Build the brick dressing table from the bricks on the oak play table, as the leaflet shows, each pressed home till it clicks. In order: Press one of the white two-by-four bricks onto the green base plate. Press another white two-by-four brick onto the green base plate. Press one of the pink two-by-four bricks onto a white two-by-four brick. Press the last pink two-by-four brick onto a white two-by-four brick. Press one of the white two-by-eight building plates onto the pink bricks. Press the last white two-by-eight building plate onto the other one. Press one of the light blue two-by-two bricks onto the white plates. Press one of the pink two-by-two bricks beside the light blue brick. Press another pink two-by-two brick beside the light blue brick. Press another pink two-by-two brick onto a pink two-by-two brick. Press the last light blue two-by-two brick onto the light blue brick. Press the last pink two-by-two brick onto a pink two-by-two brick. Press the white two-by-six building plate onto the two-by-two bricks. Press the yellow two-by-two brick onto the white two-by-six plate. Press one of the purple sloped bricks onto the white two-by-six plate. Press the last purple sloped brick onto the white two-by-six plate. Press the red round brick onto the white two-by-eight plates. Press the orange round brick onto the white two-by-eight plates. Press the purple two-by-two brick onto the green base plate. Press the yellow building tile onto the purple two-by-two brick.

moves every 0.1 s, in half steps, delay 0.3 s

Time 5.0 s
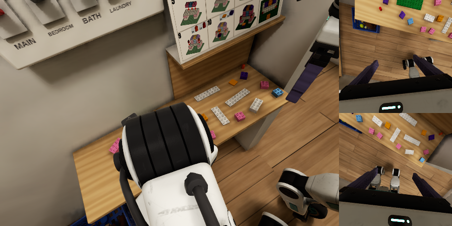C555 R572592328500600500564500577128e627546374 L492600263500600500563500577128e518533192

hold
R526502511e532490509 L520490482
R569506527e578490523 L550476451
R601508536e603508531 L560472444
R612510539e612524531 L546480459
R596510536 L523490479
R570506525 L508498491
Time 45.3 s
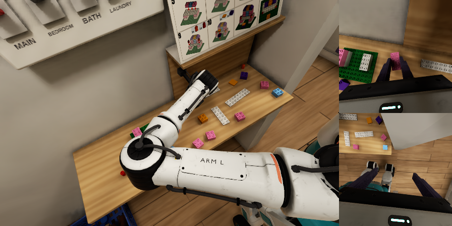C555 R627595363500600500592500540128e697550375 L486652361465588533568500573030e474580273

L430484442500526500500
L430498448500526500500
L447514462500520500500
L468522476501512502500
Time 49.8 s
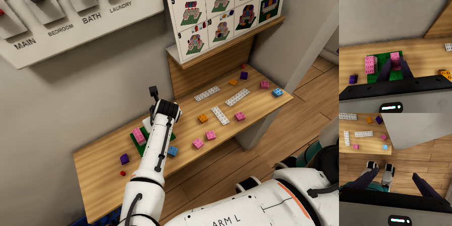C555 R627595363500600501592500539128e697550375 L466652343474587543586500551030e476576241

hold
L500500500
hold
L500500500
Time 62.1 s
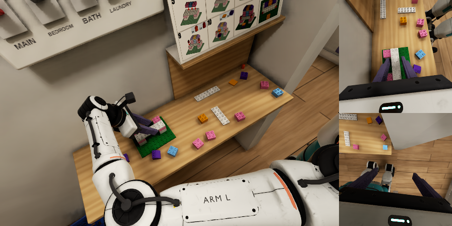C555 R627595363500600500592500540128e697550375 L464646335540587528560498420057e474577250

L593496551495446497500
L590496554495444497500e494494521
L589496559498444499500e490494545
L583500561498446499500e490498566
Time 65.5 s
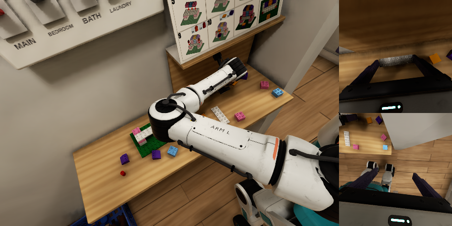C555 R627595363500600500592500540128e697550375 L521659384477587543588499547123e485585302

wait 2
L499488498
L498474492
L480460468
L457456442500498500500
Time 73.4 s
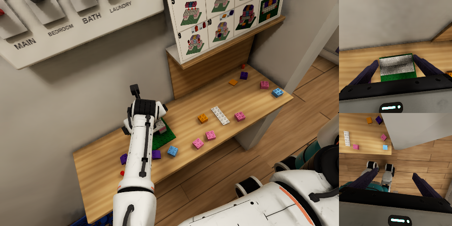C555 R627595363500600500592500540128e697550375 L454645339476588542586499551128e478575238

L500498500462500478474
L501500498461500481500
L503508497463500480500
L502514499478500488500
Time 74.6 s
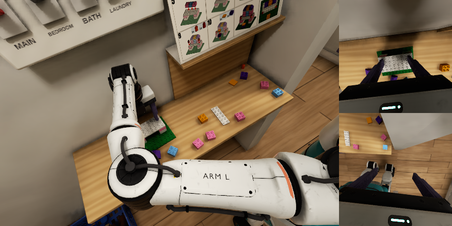C555 R628595363500600501592500540128e697550375 L454648339500600501586500551085e474575267

L500522500
L500504500
L501490502
L504478499500498500460
L524468476502486499500
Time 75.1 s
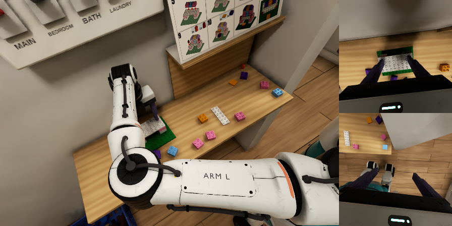C555 R627595363500600501592500539128e697550375 L454648339500600500586500551085e474575267

L548470450502470499500
L566484428500458500500
L577504416500452500500
L583528414499452498500
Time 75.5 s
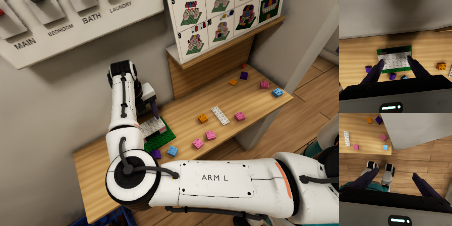C555 R627595363500600500592500540128e697550375 L458643335500600500582500558067e474574260

L581542423499454498500
L559546447499466498500
L533540471499482498500
L513524488499492496500
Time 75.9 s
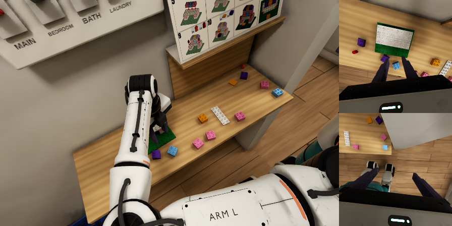C555 R627595363500600500592500540128e697550375 L475646318499600501557500582045e477575241

hold
hold
hold
hold
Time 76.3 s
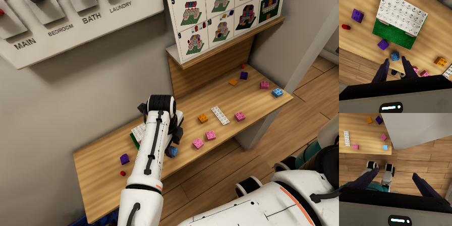C555 R627595363500600500592500540128e697550375 L481653312500600501545499589045e478575238

L497512503499500502500
L495524506
L495530504
L496528501
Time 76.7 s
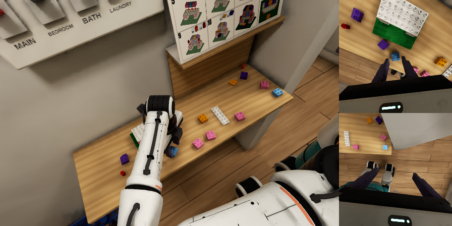C555 R627595363500600501592500540128e697550375 L480654313499600500545500589045e477575238

L496520501
L499512502
L500506500
L500502500
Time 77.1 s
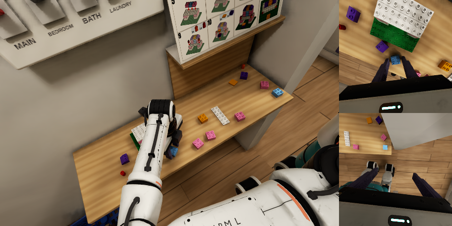C555 R627595363500600501592500540128e697550375 L480659313499600500545500589045e477576240

hold
L500500500500500500460
L500500500500500500460
L500500500500500500460
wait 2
L500500500500500500490
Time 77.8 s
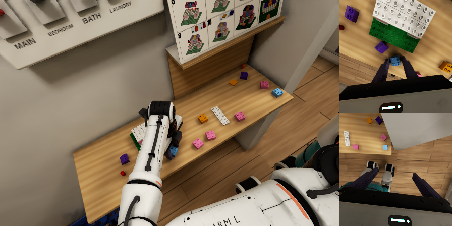C555 R627595363500600500592500540128e697550375 L480660313499600500545500589045e477576240

L500500500500500500490
L500500500500500500490
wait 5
L500484500
L495466504500502500500
L479448521500512500500
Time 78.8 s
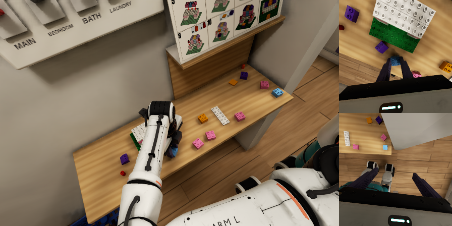C555 R627595363500600500592500540128e697550375 L480660313499600500545501589031e477576240

L462440541500524500500
Re502500499 L443442559500536500500e486488557
L426450572500544500500
L418460583501548502500
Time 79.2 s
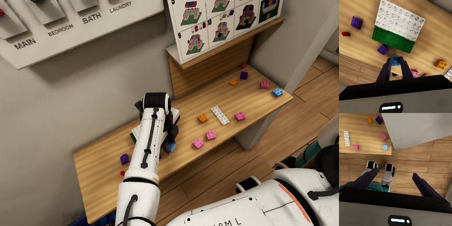C555 R627595363500600501592500540128e697550375 L475650318500600500554500584031e476575243

L422476582501548502500
L443500559501538502500
L467518535501524504500
L484518515501510504500
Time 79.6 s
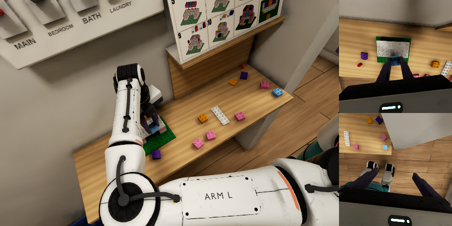C555 R627595363500600501592500540128e697550375 L457640337501600500582499558031e473573262

hold
L500502500
hold
hold
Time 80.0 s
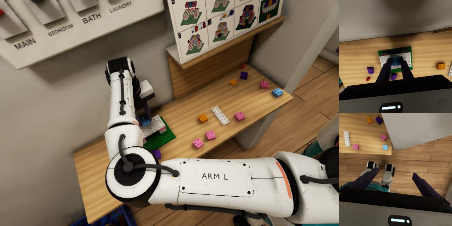C555 R627595363500600501592500540128e697550375 L454643340500600500586500552031e474573267

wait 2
L499508498
L499514496
L499516498
L499514498
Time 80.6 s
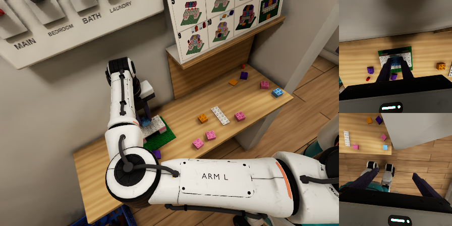C555 R627595363500600500592500540128e697550375 L454644339499600500586500552031e474574267

hold
hold
hold
hold
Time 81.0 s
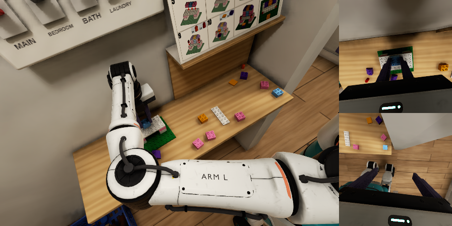C555 R627595363500600500592500540128e697550375 L454646339499600501586500552031e474574267

hold
L497504503
L497504505501500502500
hold
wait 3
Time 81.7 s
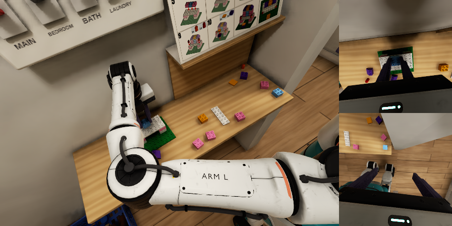C555 R627595363500600500592500540128e697550375 L454647340499600501586501552031e474574267

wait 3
L501508502
L501516502
L501524502
L500528500
L500528500
hold
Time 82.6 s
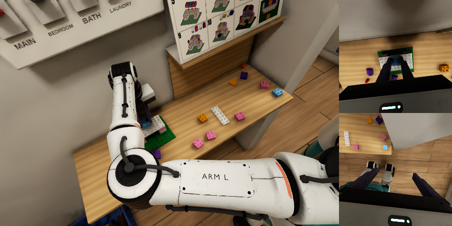C555 R627595363500600501592500540128e697550375 L454647340498600501585501552031e474575267

hold
L500514500
L499502498499502498515e499494496
L500500500499502498512e498494499
L500500500500500500500e500498500
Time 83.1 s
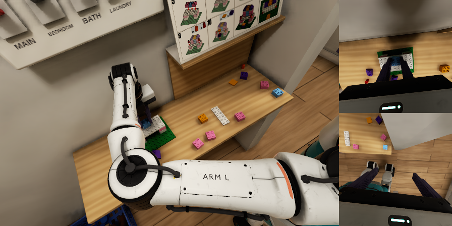C555 R628595363500600501592500540128e697550375 L453647340498600501585501552031e474575267

Le500500500
hold
hold
hold
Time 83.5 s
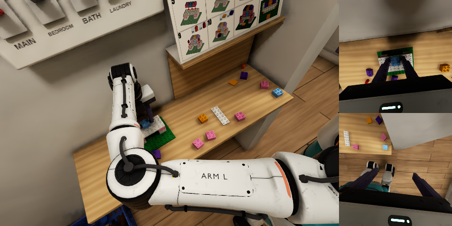C555 R627595363500600500592500539128e697550375 L453648339499600501586501551045e474574267

hold
L500490500
L502482499
L502478501
L504478501500504500503
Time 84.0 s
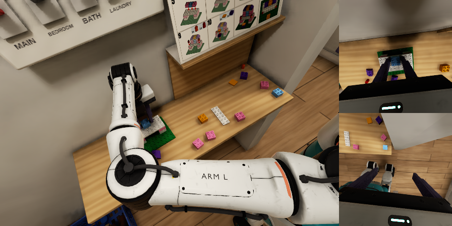C555 R627595363500600500592500540128e697550375 L453647339499600501586501551043e474574267

L522476491500520500500
L544476480500538500500
L563484475499552498500
L575498471498560499500
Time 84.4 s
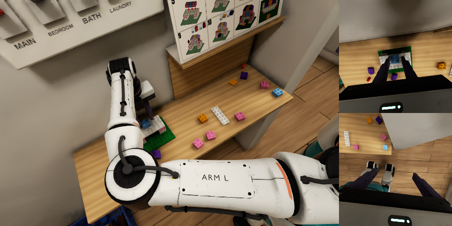C555 R627595363500600500592500540128e697550375 L456642339499600501589501546043e474573265

L579508472498562499500
L579510472498564499500
L579512470499564498500
Re502500499 L577514471499562498500e502496479
